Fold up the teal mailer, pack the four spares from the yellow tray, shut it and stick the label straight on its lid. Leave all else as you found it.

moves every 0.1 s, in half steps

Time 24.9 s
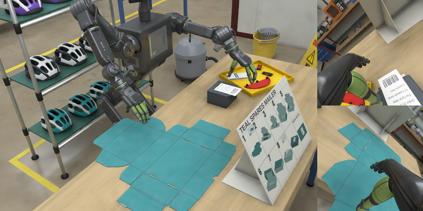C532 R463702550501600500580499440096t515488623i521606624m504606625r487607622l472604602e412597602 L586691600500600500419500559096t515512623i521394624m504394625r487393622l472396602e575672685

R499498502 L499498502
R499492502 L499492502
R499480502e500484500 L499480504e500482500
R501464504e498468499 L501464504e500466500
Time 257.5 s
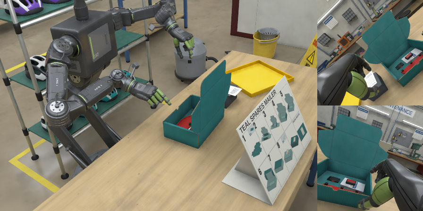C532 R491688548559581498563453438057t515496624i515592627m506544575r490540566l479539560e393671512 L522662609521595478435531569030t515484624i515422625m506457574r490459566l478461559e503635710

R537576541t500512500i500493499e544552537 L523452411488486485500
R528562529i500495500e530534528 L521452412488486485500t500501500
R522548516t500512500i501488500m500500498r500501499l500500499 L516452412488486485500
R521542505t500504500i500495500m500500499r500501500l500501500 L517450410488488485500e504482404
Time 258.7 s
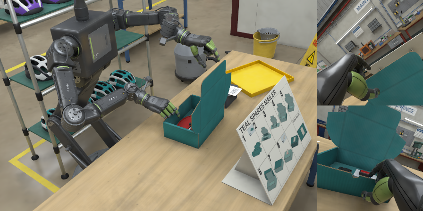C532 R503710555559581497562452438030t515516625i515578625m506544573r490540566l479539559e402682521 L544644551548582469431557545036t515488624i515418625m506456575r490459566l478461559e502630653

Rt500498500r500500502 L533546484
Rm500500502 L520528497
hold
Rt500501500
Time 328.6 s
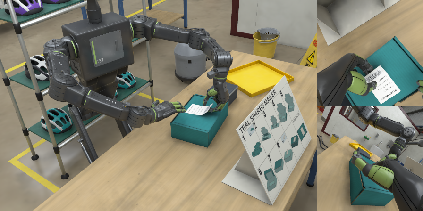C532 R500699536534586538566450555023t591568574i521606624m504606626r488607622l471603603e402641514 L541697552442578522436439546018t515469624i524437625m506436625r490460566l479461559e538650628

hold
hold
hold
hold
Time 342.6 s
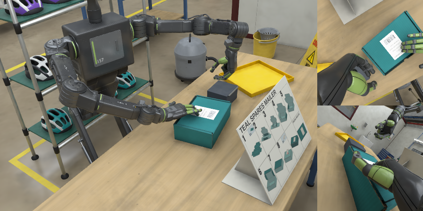C532 R514710546542586529577449539025t591568574i521607624m504609624r487607622l461624584e408650518 L553673583429564529449424540017t515469624i524437625m507437625r490460566l479461559e543640646

R487522502
Ri501493503m500493502r500498500
Ri502493503m501487504r501494501
Ri503493503m501486503r501493501
R492514504i503491503m501484503r501491501
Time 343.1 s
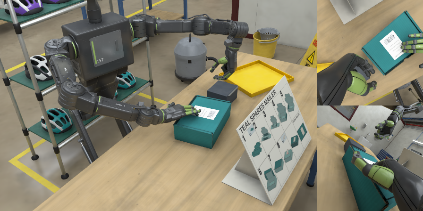C532 R514711546544585529576448538026t591568574i521608623m504611625r488607621l461624584e407653517 L552673583429564529449424540017t515469624i524437625m507437625r490460566l479461559e543640646

R490518505i502490504m501483502r501491502
R485518505m501483502
R481520506i500491503m501483502r500495503
R481522506i498492503m501483502r499497503
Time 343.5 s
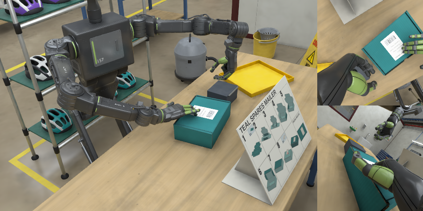C532 R513710546545585529576447538024t591568574i522605624m504608625r488604622l461624584e405653517 L552673583429564529449424540017t515469624i524437625m507437625r490460566l479461559e543640646

R483522505i497494502m500483502r499498502
R483522505i497494502r499500501
Rr500499500
Ri500493502m502483502r502499499
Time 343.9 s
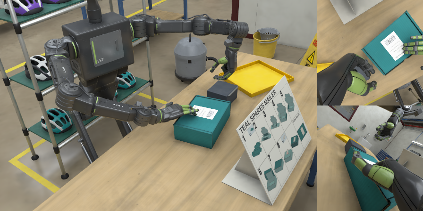C532 R512710547545584529575447538025t591568574i519606624m503609625r486608623l461624584e404653517 L552673583429564529449424540017t515469624i524437625m507437625r490460566l479461559e543640646

Ri502493503m503483502r503501498
Ri503492503m504483502r504502497
R490518503i504492503m504483502r503501498 L495494502t500507500i500494500m500493500
R490508503i504491503m504483502r500499500 L488482515t500519500i500482500m500481500
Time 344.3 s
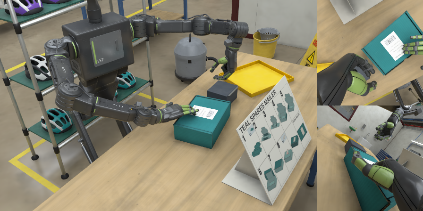C532 R512711547545584529576447538025t591568574i521607624m505609624r490609620l461624584e404653517 L552673583429564530449424540019t515470624i524436625m507436625r490460566l479461559e543640646

R492496504i503490503r498498502e508488501 L481468529t500529500i500471500m499475501e503480533
R492482506i501491503m501483502e511464498 L477462536t500525500i500475500m500476500e504474542
R487466506i498497501m498487501 L476466538e501478540
R472450494i495508498m495497501r499500500 L469474540e499484544
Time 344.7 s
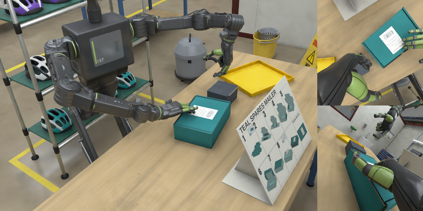C532 R510706547542586529577449539012t591568574i523597627m507593626r488607622l461624584e404647516 L548667590429564529448424540076t515499624i524407625m507408625r490460566l479461559e543635655

R454438480i497509497m496510500 L464480540
R437444463m498513499 L460484541
R428454451m500510498 L459486543
R426458444i501503499m501505499 L461486544
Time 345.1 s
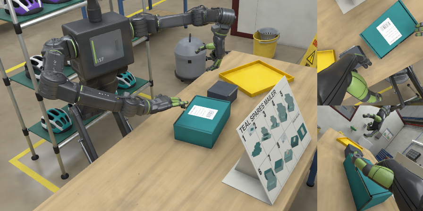C532 R500696541542586528577450539020t591568574i520603625m503603626r487607621l461624584e391636512 L541664598429564529448424540080t515501624i524406625m507406625r490460566l479461559e543634666

R426460444 L465486539
R426460446 L479490522
R428464451 L491496507
R453478471
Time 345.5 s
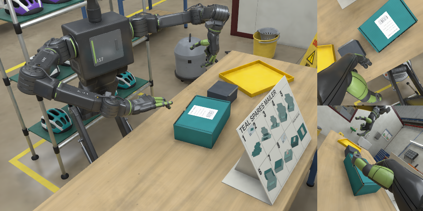C532 R482686528542586528577449539022t591568574i521604625m504606626r487607621l461624584e376630511 L536662605429564529449424540080t515501624i524406625m507406625r490460566l479461559e542635671

R482492490 L498498499
hold
hold
hold
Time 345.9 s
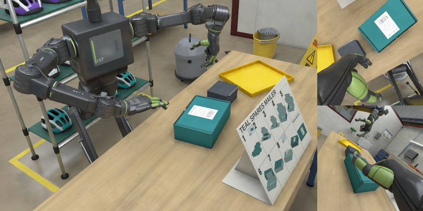C532 R480686526542586529577450539022t591568574i521604625m504606626r487607621l461624584e374629511 L536662604429564529449424540080t515501624i524406625m507406625r490460566l479461559e542635671

hold
hold
L497498501
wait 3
R496496501
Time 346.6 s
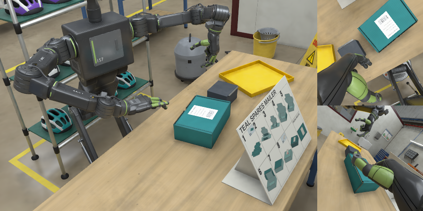C532 R480686526542586529577450539022t591568574i521604625m504606626r487607621l461624584e374629511 L536662605429564529449424540080t515501624i524406625m507406625r490460566l479461559e542635671

hold
hold
hold
hold
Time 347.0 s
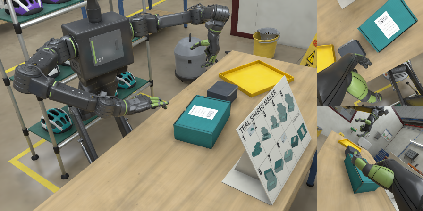C532 R480685526542586529577450539022t591568574i521604625m504606626r487607621l461624584e374629511 L536662605429564529449424540080t515501624i524406625m507406625r490460566l479461559e542635671

hold
hold
hold
hold
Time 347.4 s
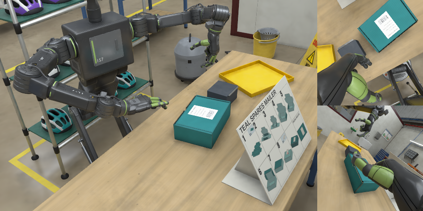C532 R480685526542586529577450539022t591568574i521604625m504606626r487607621l461624584e374629511 L536662605429564529449424540080t515501624i524406625m507406625r490460566l479461559e542635671

done
